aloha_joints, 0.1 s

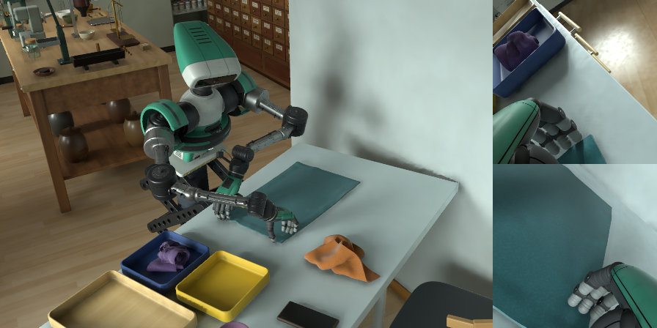R joints 85 47 -72 69 117 -74 -75, 600 -203 17, 0 9 -100, 2 100 9, 46, tips 15 16 124, 21 77 125, 4 77 125, -12 77 122, -28 80 109. L joints 91 6 -89 100 74 -58 3, 359 -202 16, 0 5 -100, 2 100 5, 46, tips 15 -16 124, 21 -77 125, 4 -77 125, -13 -77 122, -28 -80 110. Torso joints 141. Base. Camera 1496 -1370 1075, -58 66 -47, 77 63 -6
[1.586, 0.102, -1.560, 1.742, 1.293, -1.005, 0.051, 0.48, 0.015, -0.016, 0.124, 0.021, -0.077, 0.125, 0.004, -0.077, 0.125, -0.013, -0.077, 0.122, -0.028, -0.080, 0.110, 1.490, 0.813, -1.260, 1.208, 2.035, -1.292, -1.304, 0.48, 0.015, 0.016, 0.124, 0.021, 0.077, 0.125, 0.004, 0.077, 0.125, -0.012, 0.077, 0.122, -0.028, 0.080, 0.109, 0.141, 0.000, 0.000, 0.000]

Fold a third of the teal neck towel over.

[1.582, 0.107, -1.564, 1.747, 1.283, -1.002, 0.062, 0.43, 0.016, -0.022, 0.124, 0.021, -0.074, 0.125, 0.004, -0.076, 0.125, -0.013, -0.072, 0.122, -0.028, -0.074, 0.110, 1.487, 0.806, -1.261, 1.201, 2.036, -1.290, -1.307, 0.42, 0.016, 0.022, 0.124, 0.021, 0.074, 0.125, 0.004, 0.076, 0.125, -0.012, 0.072, 0.122, -0.028, 0.074, 0.109, 0.140, 0.000, 0.000, 0.000]
